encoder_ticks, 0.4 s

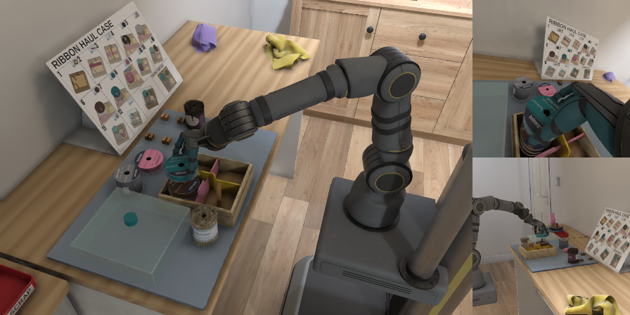R joints -11 6 22 101 -45 51 107, 509 187 125, 29 29 -91, 73 -69 1, 50, tips 13 -4 105, 13 81 106, 5 37 53. Torso joints 386. Base. Camera 180 770 749, 24 -70 -67, -95 -32 0
1921,2115,2303,3193,1539,2625,3261,50,13,-4,105,13,81,106,5,37,53,386,0,0,2048

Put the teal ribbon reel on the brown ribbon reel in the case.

1916,2125,2301,3219,1517,2606,3292,35,13,12,107,14,66,108,5,37,53,386,0,0,2048
